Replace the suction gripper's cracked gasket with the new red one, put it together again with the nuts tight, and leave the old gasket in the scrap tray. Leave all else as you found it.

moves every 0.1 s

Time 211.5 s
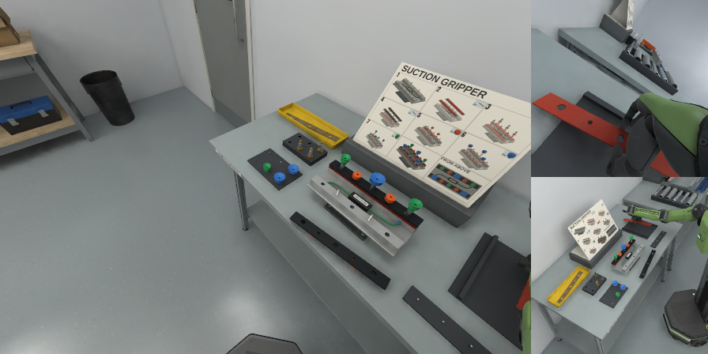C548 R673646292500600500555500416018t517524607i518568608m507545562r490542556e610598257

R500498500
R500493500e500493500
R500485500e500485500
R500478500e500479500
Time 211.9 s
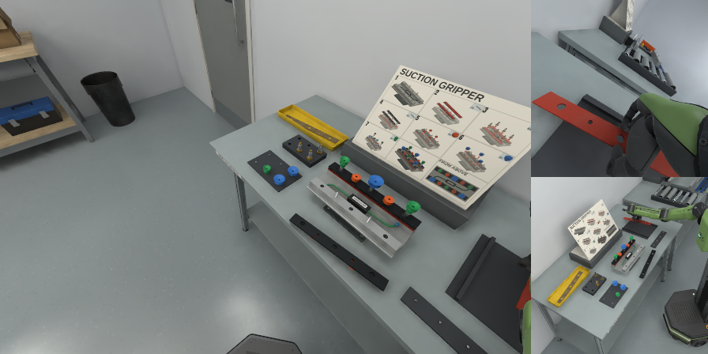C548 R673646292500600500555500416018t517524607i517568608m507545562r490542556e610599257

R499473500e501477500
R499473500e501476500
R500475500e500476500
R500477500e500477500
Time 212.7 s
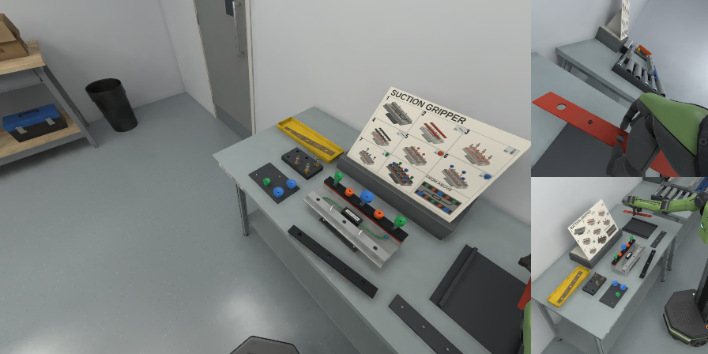C548 R673645292500600500555500416018t517524607i517568608m507545562r490542556e610599257

R500478499e500477500
R500483499e499479500
R499491500e499487500
hold
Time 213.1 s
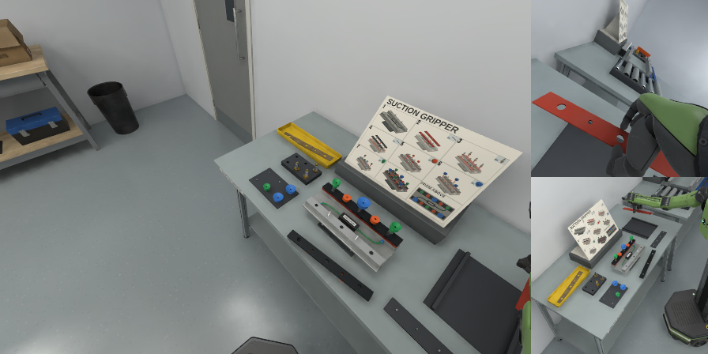C548 R673647292500600500555500416018t517524607i517568608m507545562r490542556e610598257

hold
Rt498502499r500501500
hold
hold
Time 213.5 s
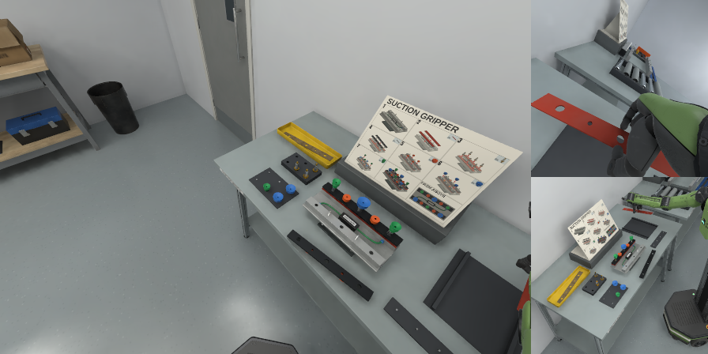C548 R673647292500600500555500416018t516524607i518568608m507545562r490543556e610598257

R496499503501499498500
R490500507502498495500
R481501511503497492500
R473501512505495490500
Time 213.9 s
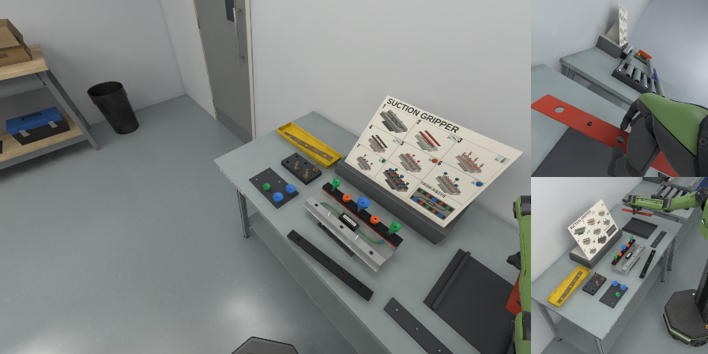C548 R668647295509600503557498418018t516524607i518568608m507545562r490543556e608602253

R466501512506492490500
R461500511506488492500
R460500511505485495500
R461500510504483497500
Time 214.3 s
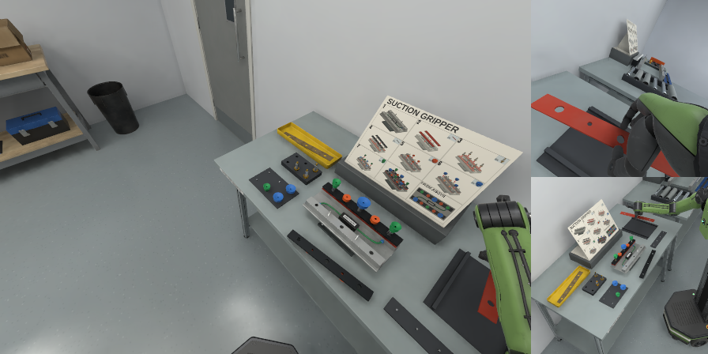C548 R653647300518597514571497429018t516524607i518568608m507545562r490543556e604611243

R464499509502482499500
R468498508500481500500
R471497508499481501500
R472497508499481501500
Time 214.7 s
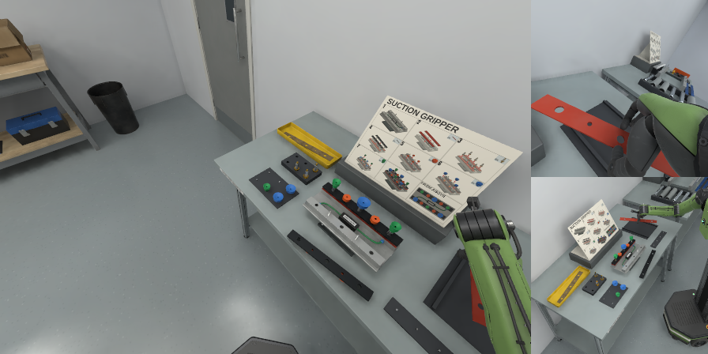C548 R640646303514597518587497451018t516524607i518568608m507545562r490543556e601615235

R473497508498481501500
R473496508498481501500
R473496507497482501500
R474496507497482501500
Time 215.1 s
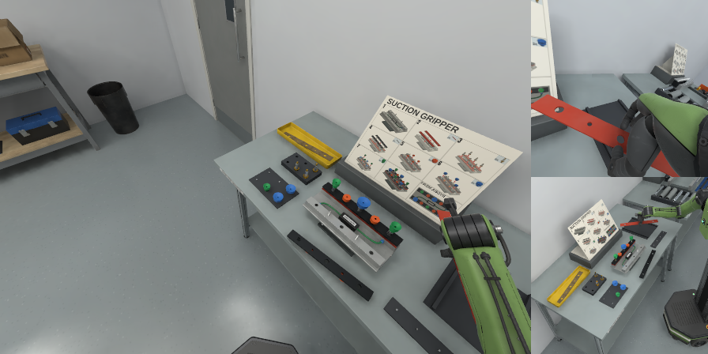C548 R629644306508598518597497476018t516524607i518568608m507545562r490543556e599618231

R473496508497482501500
R472495508497481501500
R470495507497481501500
R468495507497482502500
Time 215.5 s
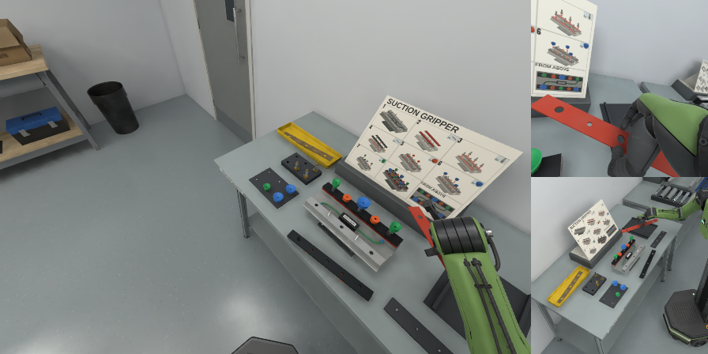C548 R617642308502599515600498503018t516524607i518568608m507545562r490543556e596621230

R466495508498482502500
R464496508499481502500
R461497508499481503500
R459498507499482503500
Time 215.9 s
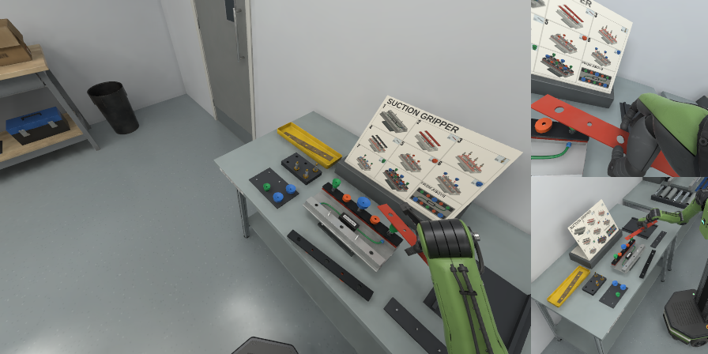C548 R602641311495599512596502529018t516524607i518568608m507545562r490543556e589625231

R459498508500482503500
R460500507501481503500
R461501507502481503500
R462502506502481502500
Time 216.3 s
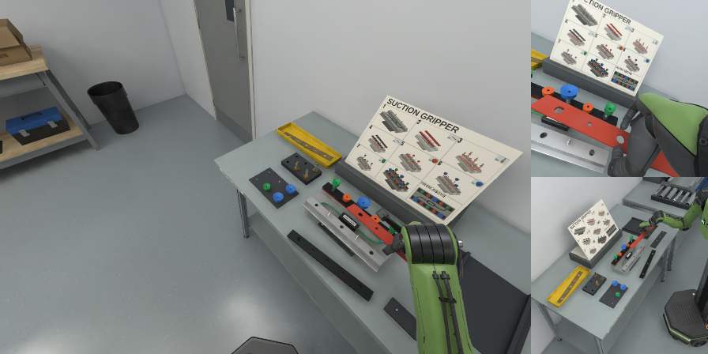C548 R586640314488599512584504553018t516524607i518568608m507545562r490543556e578631232

R464501506502482501500t501502498
R467501506503483500500
R471501505504485500500
R476501504503487499500
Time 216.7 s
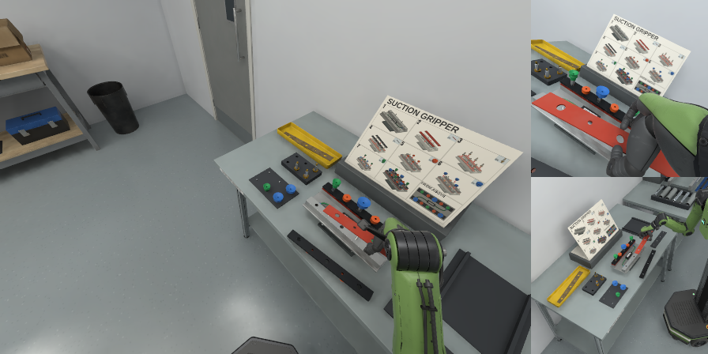C548 R573641316485598512570501572018t517523607i518568608m507545562r490543556e567635231

R484500503502491499500
hold
hold
R499500500
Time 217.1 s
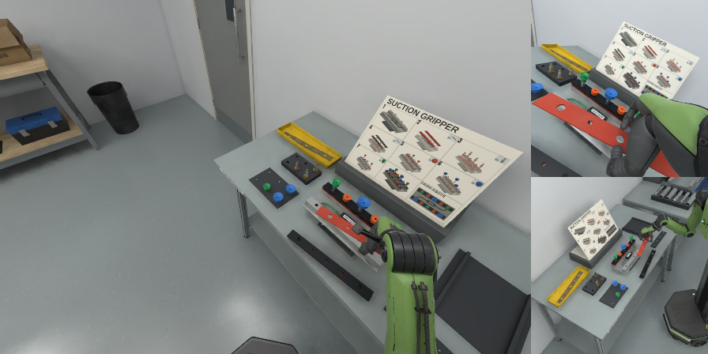C548 R570641317486598513565500576018t517523607i518568608m507545562r490543556e563636231

hold
hold
R499500500500500500500
hold
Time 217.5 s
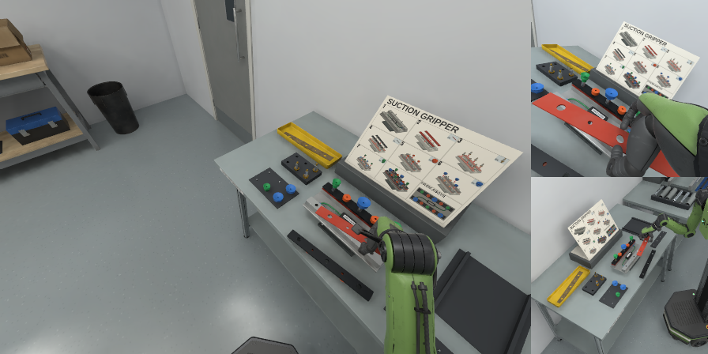C548 R570641317485598513565500576018t517523607i518568608m507545562r490543556e563636231

hold
hold
B501500503
B503500511
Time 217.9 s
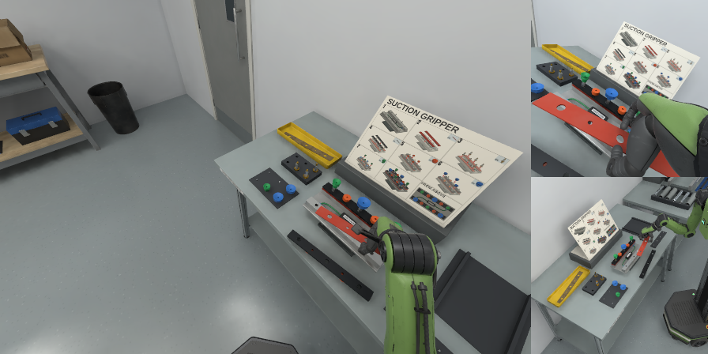C548 R570641317485598513565500576018t517523607i517568608m507545562r490543556e563636231

B506500524
B509500538
R499500502 B512501551
Rt498502498i501494497 B515501562
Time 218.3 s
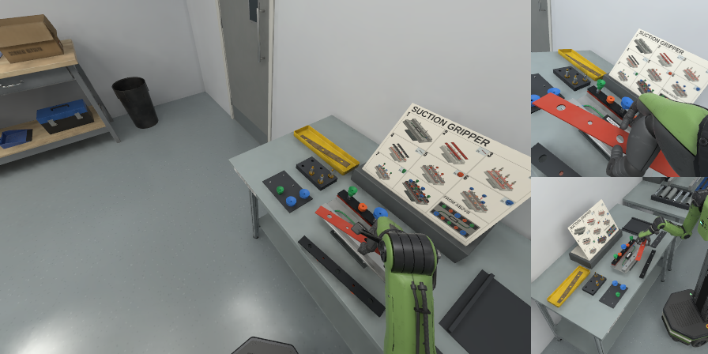C548 R570641317485598513565500576018t517523607i518568608m507545562r490543556e563636229

R499500501 B518501571
B520502580
R499500501 B522502587
B523502591
